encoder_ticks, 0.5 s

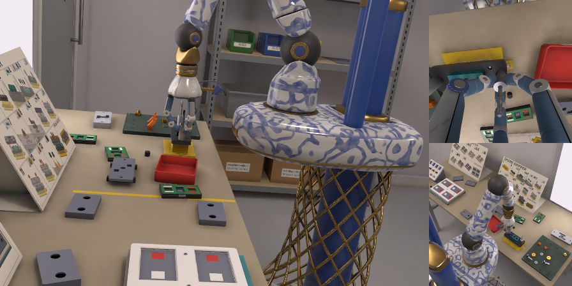R joints 23 25 22 136 -25 24 -28, 364 -16 75, -4 -1 -100, 65 76 -3, 15, tips 0 -16 146, 13 7 146, -14 8 146. Torso joints 576. Base. Camera 570 1261 426, -22 -93 -29, -97 20 12
2306,2337,2300,3600,1767,2320,1724,15,0,-16,146,13,7,146,-14,8,146,576,0,0,2048

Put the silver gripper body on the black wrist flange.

2306,2336,2299,3600,1766,2320,1724,25,0,-20,146,17,10,147,-18,11,146,576,0,0,2048
